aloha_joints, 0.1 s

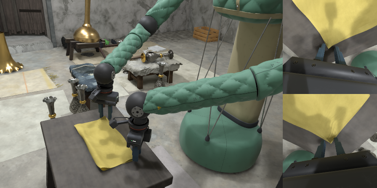R joints 41 11 -60 63 40 -80 -5, 820 -3 481, 0 0 -100, 74 -67 0, 30. L joints 44 35 -70 72 57 -71 -6, 805 279 480, 0 0 -100, -67 -74 0, 30. Torso joints 646. Camera 1108 816 1055, -44 -77 -47, -88 48 5
[0.774, 0.616, -1.220, 1.261, 0.997, -1.240, -0.112, 0.27, 0.715, 0.197, -1.044, 1.102, 0.702, -1.403, -0.093, 0.27, 0.646]

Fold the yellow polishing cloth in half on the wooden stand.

[0.774, 0.616, -1.220, 1.262, 0.997, -1.240, -0.112, 0.27, 0.714, 0.198, -1.044, 1.103, 0.701, -1.403, -0.092, 0.27, 0.646]
